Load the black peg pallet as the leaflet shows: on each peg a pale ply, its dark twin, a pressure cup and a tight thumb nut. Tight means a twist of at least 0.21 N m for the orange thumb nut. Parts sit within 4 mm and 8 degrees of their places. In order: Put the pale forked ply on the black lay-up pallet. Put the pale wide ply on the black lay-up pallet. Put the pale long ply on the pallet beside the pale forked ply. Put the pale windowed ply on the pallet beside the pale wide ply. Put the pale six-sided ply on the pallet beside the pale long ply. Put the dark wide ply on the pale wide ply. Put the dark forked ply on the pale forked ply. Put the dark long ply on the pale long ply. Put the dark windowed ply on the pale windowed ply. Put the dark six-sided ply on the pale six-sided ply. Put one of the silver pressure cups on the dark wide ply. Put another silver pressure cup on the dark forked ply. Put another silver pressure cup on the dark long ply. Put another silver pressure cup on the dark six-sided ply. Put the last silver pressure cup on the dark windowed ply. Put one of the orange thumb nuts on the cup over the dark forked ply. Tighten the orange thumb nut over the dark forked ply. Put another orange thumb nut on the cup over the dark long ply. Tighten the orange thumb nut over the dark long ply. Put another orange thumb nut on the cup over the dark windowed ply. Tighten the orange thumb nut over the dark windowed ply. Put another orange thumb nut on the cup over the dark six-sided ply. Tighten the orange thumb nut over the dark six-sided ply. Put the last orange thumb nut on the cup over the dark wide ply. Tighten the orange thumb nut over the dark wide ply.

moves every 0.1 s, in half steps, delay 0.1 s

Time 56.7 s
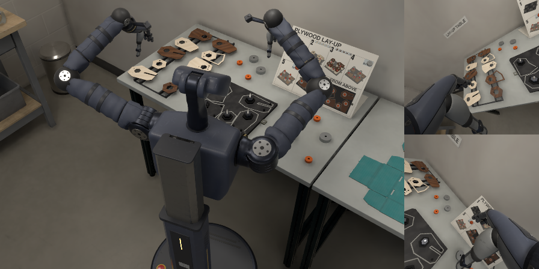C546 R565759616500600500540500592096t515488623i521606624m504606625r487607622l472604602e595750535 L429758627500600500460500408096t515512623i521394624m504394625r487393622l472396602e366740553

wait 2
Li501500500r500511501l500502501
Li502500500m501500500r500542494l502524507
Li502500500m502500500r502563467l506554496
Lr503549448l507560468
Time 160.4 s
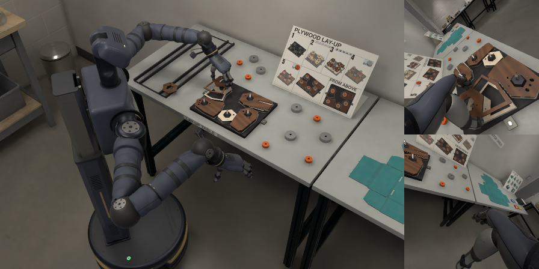C546 R513802482500600500596500529096t515488623i521606624m504606625r487607622l472604602e430768423 L511822640501600500425501566073t515496625i524408626m507408625r490458556l478458551e421779690

L498538502t503470497m498516499r500499500e498508500
L498534500e498504500
L498528500
L498522500
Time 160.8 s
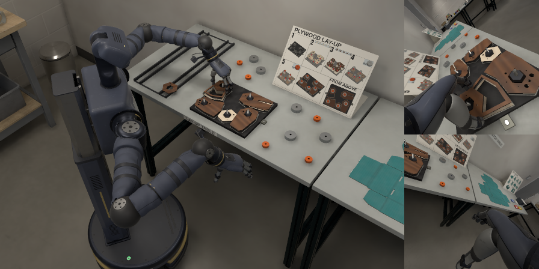C546 R513802482500600500596500529096t515488623i521606624m504606625r487607622l472604602e430767423 L510830640499600499424500565073t516496625i524407626m506408625r490457556l478458551e421781690

L500512502
hold
hold
L498500500500498500500t501477499i500511501m500512499
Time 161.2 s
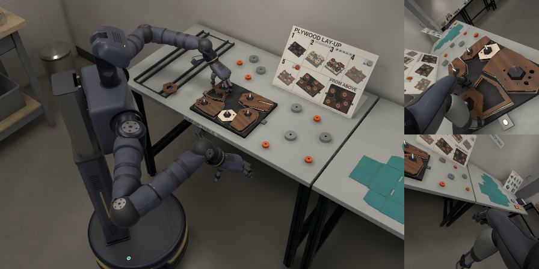C546 R513802482500600500596500529096t515488623i521606624m504606625r487607622l472604602e430768423 L510832640499600499424500566073t516496625i524407626m506408625r490457556l478458551e421781689

Lt500492500i500504500m500504500
L500500500t500501500i500499500m500499500
L500494500t500502500i500498500m500498500
L500474500t500503500i500497500m500497500
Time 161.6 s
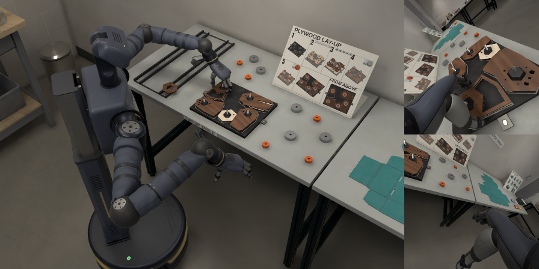C546 R513802482500600500596500529096t515488623i521606624m504606625r487607622l472604602e430768423 L510832640499600499424500565077t515498624i524406626m507406625r490457556l478458551e421781689

L494452500t500504500i500497500m500496500
L472436503500504500500t500507500i500496500m500496500r500502503l500502504
L448432508500510500500i500498500r500502506l500501503
L422454513500516500500r500500505l501502506
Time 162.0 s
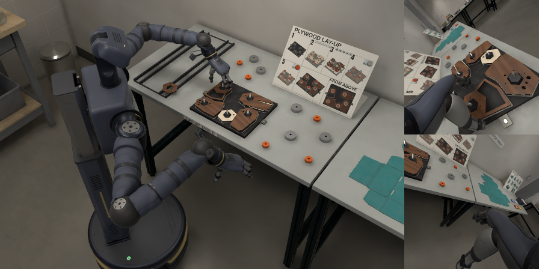C546 R513802482500600500596500529096t515488623i521606624m504606625r487607622l472604602e430768423 L506821641499600499425500567088t515504624i524401626m507402625r490458558l478459553e416777692

L403480520500520500500i500501500r500500503l500500503
L391496523500522500500r500500502l500500503
L389498521500522500500r500500502l500500502
L391500521500520500500r500500502
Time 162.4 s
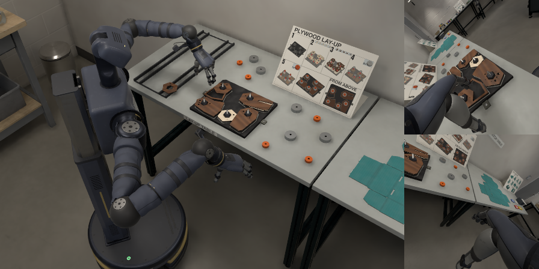C546 R513802482500600500596500529096t515488623i521606624m504606625r487607622l472604602e430768423 L488817644500600500435501576090t515506624i524402626m507401625r490459562l478460557e401776695

L391502521500520500500r500500502
L389502521498522502500l500500501
L393504521498522502500r500501501
L411520518500518500500r500501501
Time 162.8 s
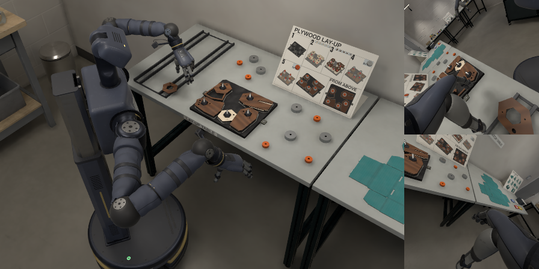C546 R513802482500600500596500529096t515488623i521606624m504606625r487607622l472604602e430768423 L463817648501600500447501585090t515506624i524402626m507401625r490459565l478460559e378773694

L434538513500512500500l501501501
L464544508500508502500e468498491
L486538503e492504500
L498522502t500499500e500504500
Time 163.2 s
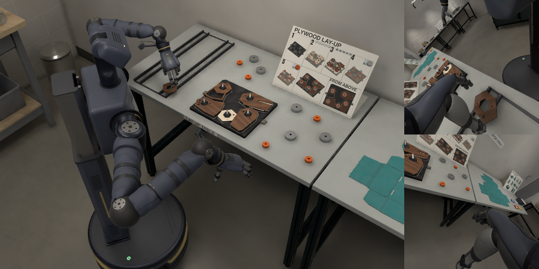C546 R513802482500600500596500529096t515488623i521606624m504606625r487607622l472604602e430768423 L448824651501600500456501590090t515506624i524402626m507401625r490460566l479461560e363770691

L500506502
hold
hold
L500518500
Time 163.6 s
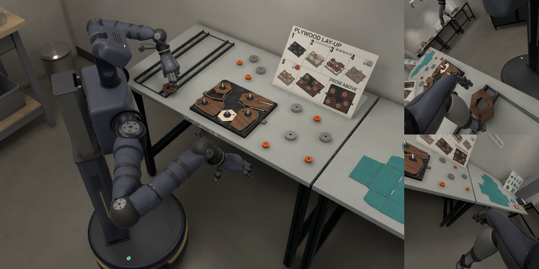C546 R513802482500600500596500529096t515488623i521606624m504606625r487607622l472604602e430768423 L448826651500600500456501590088t515505624i524402626m507401625r490460566l479461560e363771691

L500534500
L498534500
L498528500
L500522500
